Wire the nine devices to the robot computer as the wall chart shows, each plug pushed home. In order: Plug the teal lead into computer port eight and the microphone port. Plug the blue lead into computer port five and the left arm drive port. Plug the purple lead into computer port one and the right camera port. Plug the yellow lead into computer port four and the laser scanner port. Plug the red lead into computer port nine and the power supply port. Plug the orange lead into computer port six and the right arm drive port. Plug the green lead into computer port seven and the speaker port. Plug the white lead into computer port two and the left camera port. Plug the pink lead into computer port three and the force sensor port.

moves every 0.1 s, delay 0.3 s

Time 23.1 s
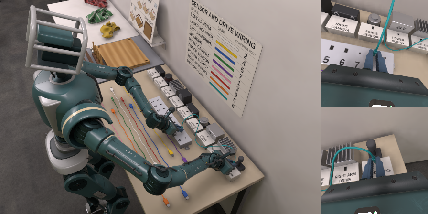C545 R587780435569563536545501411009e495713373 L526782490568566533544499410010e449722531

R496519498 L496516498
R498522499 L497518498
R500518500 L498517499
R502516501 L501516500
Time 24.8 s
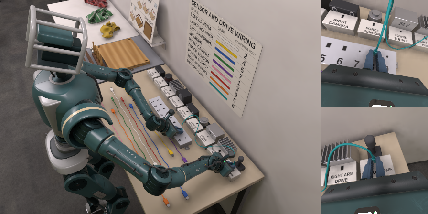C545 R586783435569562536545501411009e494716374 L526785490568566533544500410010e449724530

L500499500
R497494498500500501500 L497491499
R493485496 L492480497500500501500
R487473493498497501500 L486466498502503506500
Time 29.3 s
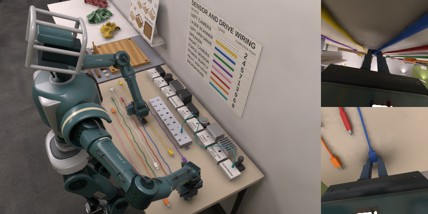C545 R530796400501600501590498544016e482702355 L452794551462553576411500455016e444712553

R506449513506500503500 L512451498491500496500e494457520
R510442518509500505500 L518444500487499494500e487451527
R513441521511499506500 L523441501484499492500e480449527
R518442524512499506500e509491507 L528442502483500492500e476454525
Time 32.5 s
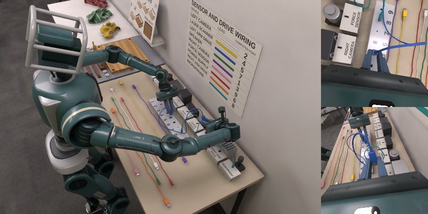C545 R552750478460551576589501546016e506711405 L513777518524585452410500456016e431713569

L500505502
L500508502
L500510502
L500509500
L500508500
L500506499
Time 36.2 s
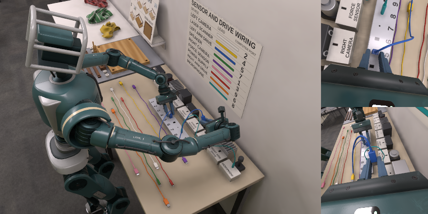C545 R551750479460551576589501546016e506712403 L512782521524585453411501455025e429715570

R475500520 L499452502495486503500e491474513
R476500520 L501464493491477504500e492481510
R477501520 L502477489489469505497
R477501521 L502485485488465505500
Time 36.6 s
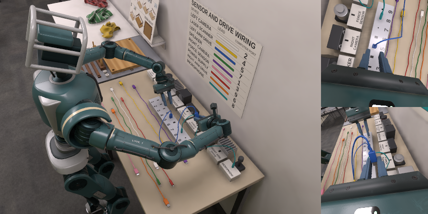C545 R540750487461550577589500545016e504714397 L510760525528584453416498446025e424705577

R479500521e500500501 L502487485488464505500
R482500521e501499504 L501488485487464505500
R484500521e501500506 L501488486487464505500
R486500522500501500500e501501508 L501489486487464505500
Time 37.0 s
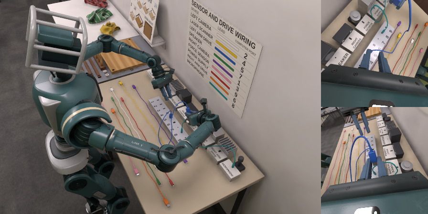C545 R531751496461550577589500545016e504715397 L510753520544579457449482416022e421700580

R488500522e501501510 L501488486486463505500
R489500522e502501513 L501489487486463505500
R489500521501500500500e502502513 L500489488487465505500
R491500517 L500491489490471504500
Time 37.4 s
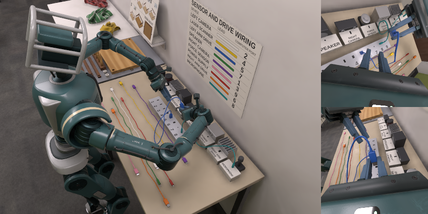C545 R525750505461550578590501545016e504715400 L510748514557576469498463407022e422696580

R494500512 L500493492493480503500
L500497496496489501500
L500499499498496500500
L500500500
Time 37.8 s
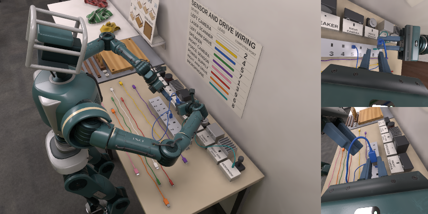C545 R522750511461549578590500545016e505716404 L510744510563576481534452419022e427698576

hold
hold
hold
hold
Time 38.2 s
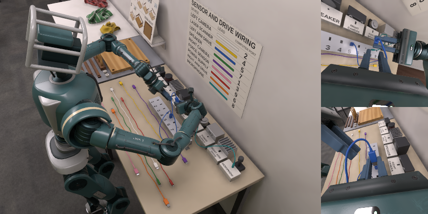C545 R521750513461549578589500545016e505716405 L510744509563575483539450423022e427698576

hold
hold
hold
hold
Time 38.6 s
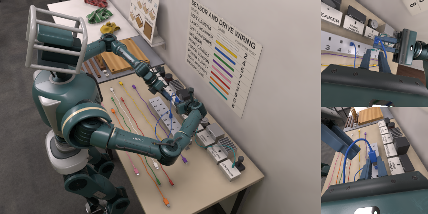C545 R521750512461549578590500545016e505716405 L510744509563575483539450422022e427698576

hold
hold
hold
hold
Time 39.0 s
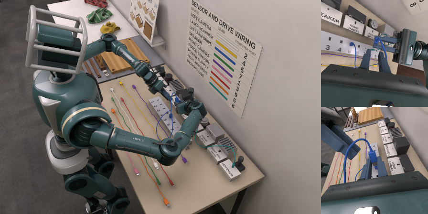C545 R521750512461549578590500545016e505716405 L510744509563575483539450422022e427698576

hold
hold
hold
hold
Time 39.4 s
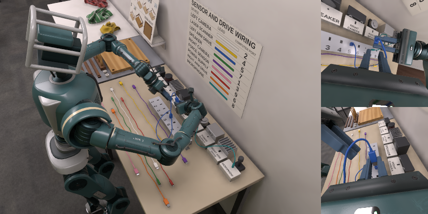C545 R521750512461549578590500545016e505716405 L510744509563575483539450422022e427698576

L504501502499500500500
L509501504498500500500
L514502507497499499500
L517503507497499498500
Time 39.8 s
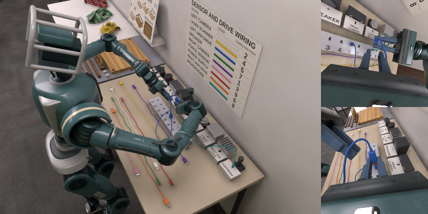C545 R521750512461549578590500545016e505716405 L511744510563575483539450423022e427698576

L516505506497499498500
L513505503
L508505500
L505504499
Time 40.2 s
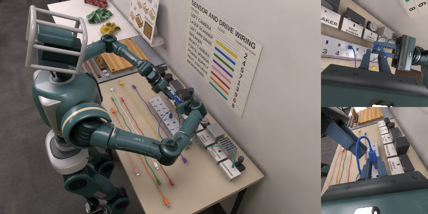C545 R521750512461549578590500544016e505716405 L516745512565574481539446425022e428701575

L502503499
hold
hold
L500500500500500500478
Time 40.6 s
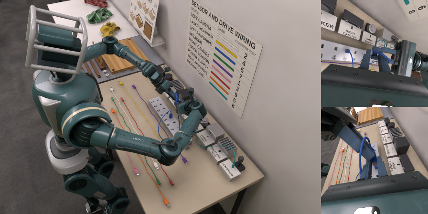C545 R521750512461549578590500545016e505716405 L520747512565573480539445426022e429702574

hold
hold
hold
hold
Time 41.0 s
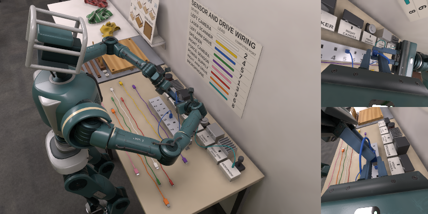C545 R521750512461549578590500545016e505716405 L520747512565573480539445426013e429702574

hold
R500500500500500500510
R500500500500500500509
hold
hold
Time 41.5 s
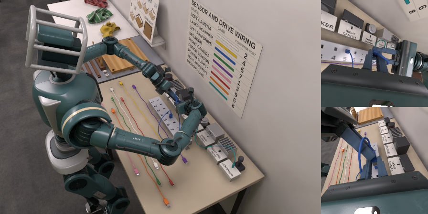C545 R521750513461549578590500545021e505716405 L520747512565573480539446425012e429702574

R502498497 L499497502
R505494490 L498494506
R508492478498500499500 L496493519503500502500
R510494464493500496500 L493498537507500504500e488487511
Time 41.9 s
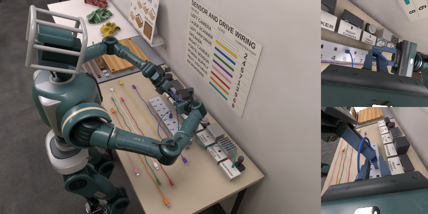C545 R522750512461549578590500545025e505716405 L519746513565573480539445426012e429702574

R511501449486500493500e499477467 L492505554511500506500e482486515
R508510438480500490500e497472463 L491512564514501507500e481489514
R506517433475500488500 L491517569516501508500e482494512
R505521431473499487500 L491523569516500508500e486496509
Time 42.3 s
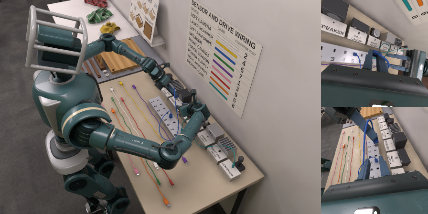C545 R525749498464559573590500544025e505711395 L517746526562577487541454421012e424698579

R506527434472499487500 L492526568516500508500
R505538442472499487500 L492529566516500508500
R505549452472500486500 L493533561515500508500
R505557461473500486500 L495538553513500506500
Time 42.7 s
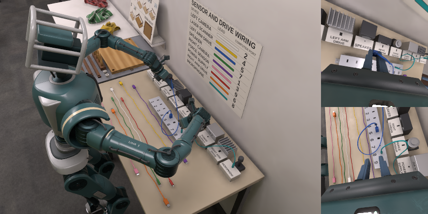C545 R528757471477586546590500544025e502701381 L514755554553585505544477413012e417696583

R504555469476499488500e505506514 L498537539510500504500e504511497
R503543477481499491500e506505515 L501531521506500502500e508510494
R502526485488500494500 L502521508
R501512493494500497500
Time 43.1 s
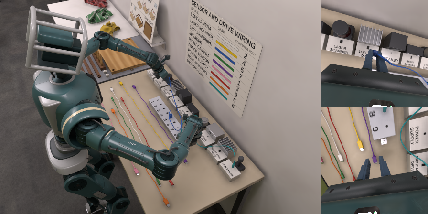C545 R530781453496600508589500545025e502702382 L512771578545587521545499411012e417700583

L500502500
hold
hold
L503503500
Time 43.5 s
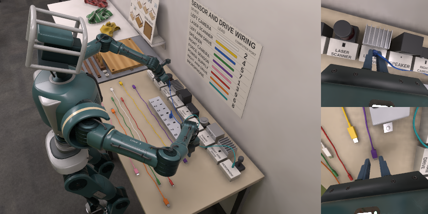C545 R530786450500600500589500545025e503703385 L512775579545587522545500411012e418702582

L506507501500501500500
L506510500
L503511500
L501510500
L500508501
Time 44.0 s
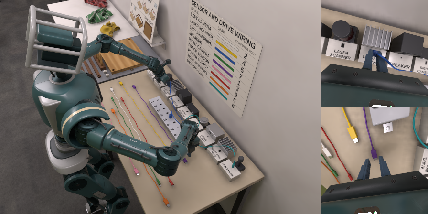C545 R530786450500600500589500545025e503703385 L513777579545587522544500410012e420704580

L501506501
L502505501
L500507500
L497511499
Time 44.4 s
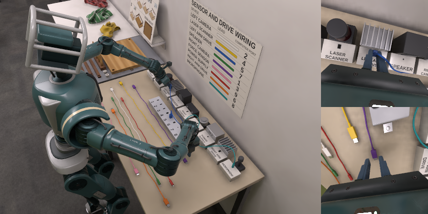C545 R530786450500600500589500545025e503703385 L514780579545587522544500410012e421706579

L497516499
R500500500 L497518499
L499518499
L500513500
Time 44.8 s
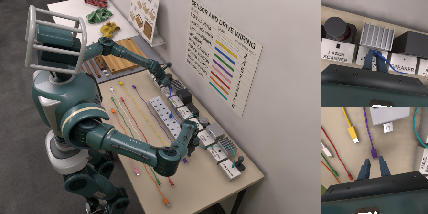C545 R530785450500600500589500545025e503703385 L514782579546586523544500410012e420707579

L500509500
L500504500
hold
L499503499
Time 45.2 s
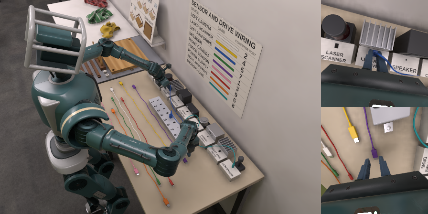C545 R530785450500600500589500545025e503703385 L514783579546586523544500410012e421708579

hold
hold
L500500500500500500500
hold
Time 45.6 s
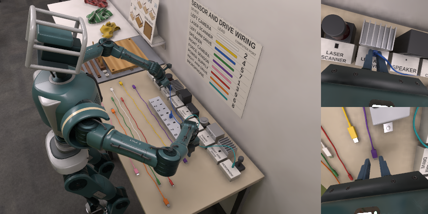C545 R530785450500600500589500545025e503703385 L514783579545586522544500410012e421708579

hold
hold
L500500500500500500510
L500500500500500500509
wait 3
L495494497
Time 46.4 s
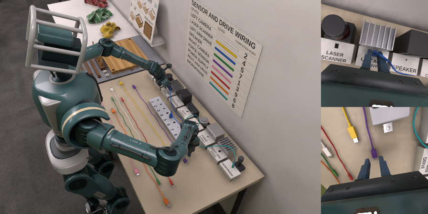C545 R530785450500600500589500545025e503703385 L514784579545586522544500410021e421708579

L489485494
L482472491
L477461489500500501500
L476453490500502503500
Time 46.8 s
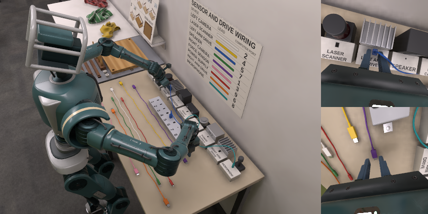C545 R530785450500600500589500545025e503703385 L512781578545586522544500410021e419706581

L477450493502505507500e485469510
L474461499505511515500
L468476506507516523500
L461490510508520528500
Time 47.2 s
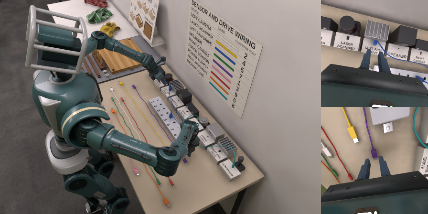C545 R530785450500600500589500545025e503703385 L502763574542588522541502409021e410697586

L458496513509522529504
L457500514510522530500
L458501514510522530500
L463509513510522530500
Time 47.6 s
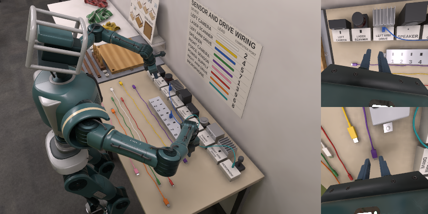C545 R530785450500600500589500545025e503703385 L487756577516596525512523403023e409689587

L469519511509522529500
L475528510510522530500
L479531509510522529500e528510486
L482531508510521529500e529513484
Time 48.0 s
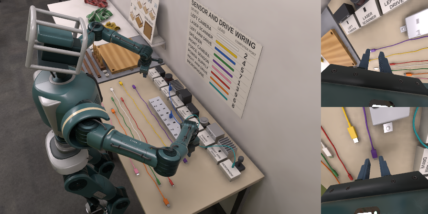C545 R530785450500600500589500545025e503703385 L472760582487592538470532410025e412688586

L483530508510521528500e527516483
L483532507510522529500e528521480
L484531508509522528500
L487526507508518523500
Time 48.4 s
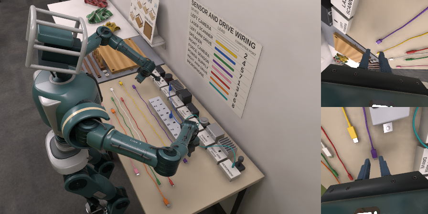C545 R530786450500600500589500545025e503703385 L464773586466575557432523430025e423693579

L490520505506514518500
L495511502504508510500
hold
hold
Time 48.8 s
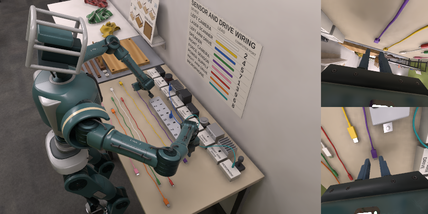C545 R530785450500600500589500545025e503703385 L458784589462555574412502453025e431702572

hold
R501506497 L496504507499500500500
R503512494 L493508514e491505507
R503516493 L490512520e484512511
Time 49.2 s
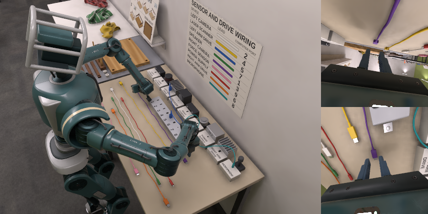C545 R530785450500600500589500545025e503703385 L458785589462552576411500455025e432703571

R503516496500499500500 L491515519499500499500e484515510
R501516498 L492516514e486517507
R500514499 L496515507
R500510500 L498512503
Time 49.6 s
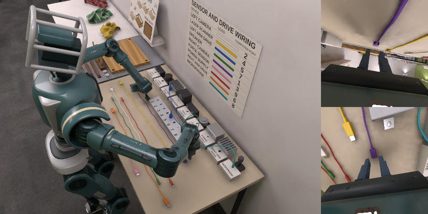C545 R531791448500600500589500545025e503706385 L454790596462553576411500455025e427707575

R500507500 L500508501
hold
R500503500 L500503500
hold
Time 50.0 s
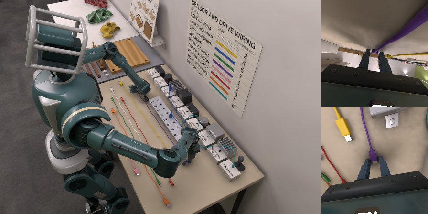C545 R532795447500600500589500545025e503707386 L453794598462553576411500455025e425711575

R500503500500500500475 L500503500499500500475
hold
hold
hold
hold
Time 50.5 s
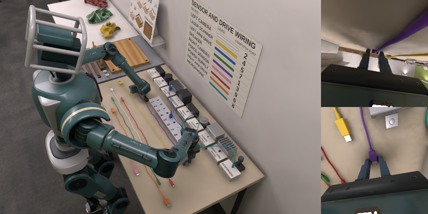C545 R532795448501600501589499545017e503707386 L453794598462553576411500455022e425712575

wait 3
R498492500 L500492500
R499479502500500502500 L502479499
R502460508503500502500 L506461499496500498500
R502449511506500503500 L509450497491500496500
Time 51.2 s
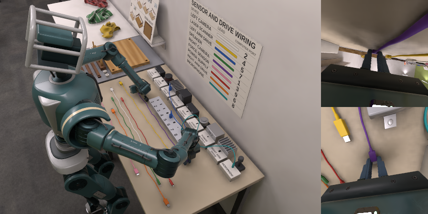C545 R532795448501600501589499545016e502707386 L453794598462553576411500455016e425711575

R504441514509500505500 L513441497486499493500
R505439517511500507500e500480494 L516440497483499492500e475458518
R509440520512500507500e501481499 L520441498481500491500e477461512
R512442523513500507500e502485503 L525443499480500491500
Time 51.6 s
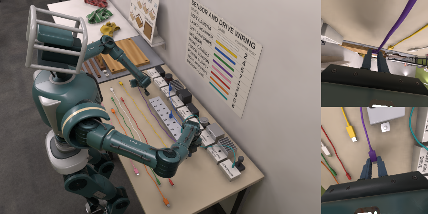C545 R532778451497600506589499545016e502701382 L456777597465562571410500456017e418697582

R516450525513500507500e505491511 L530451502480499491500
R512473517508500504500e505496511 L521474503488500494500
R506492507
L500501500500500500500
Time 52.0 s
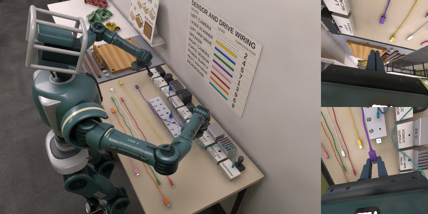C545 R537751461487596526589500546016e503694384 L467751597476585548411500455000e410684586

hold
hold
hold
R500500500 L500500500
